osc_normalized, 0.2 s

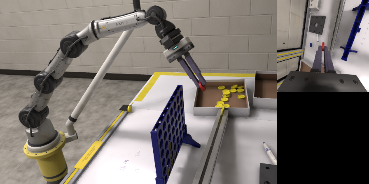R 421 505 259, 50 27 -82, -50 -69 -53, 6. Camera 1045 93 626, -84 29 -45, 38 91 -14

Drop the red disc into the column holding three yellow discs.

[0.058, -0.266, 0.128, -0.170, -0.080, -0.118, 0.82]
